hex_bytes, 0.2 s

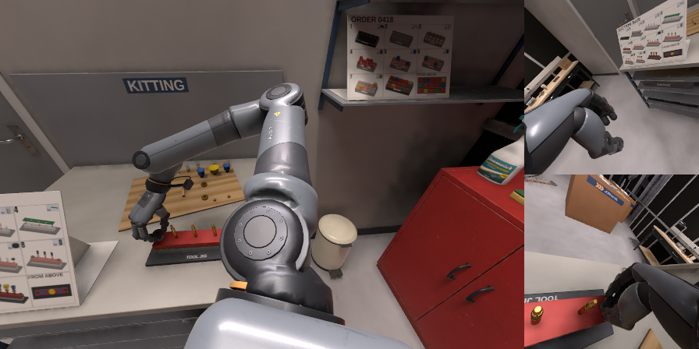R -313 477 352, 1 100 0, -58 0 -82, 18, tips 17 30 123, 25 63 124, 6 65 124, -14 43 57. L -456 286 -292, 0 100 0, 87 0 -49, 32, tips 17 -22 124, 26 -71 124, 6 -71 124, -13 -40 67. Base. Head -77 36. Camera 1415, 0 59 80, 100 0 0

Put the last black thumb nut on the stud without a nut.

7FD811804800800800F85800800800800800800800800800800800800800800800800800800AA5800800800800800800800800800800800800800800800800800
